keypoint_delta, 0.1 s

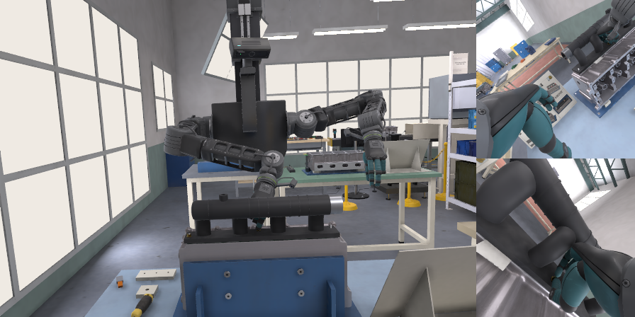R 39 326 923, -35 93 -13, -10 -18 -98, 0, tips 17 37 106, 18 58 108, 7 44 63, -10 43 56. L 443 235 1109, -1 100 0, 18 0 98, 80, tips 15 1 124, 23 -95 125, 6 -95 126, -10 -40 66. Base. Camera 583, -1 12 99, 100 5 0

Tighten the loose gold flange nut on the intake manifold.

R498502499500501508499500499t499495500i500503500m500500500r500499500 L500500500498501496500501505t500500500i500500500m500500500r500500500 B500500500
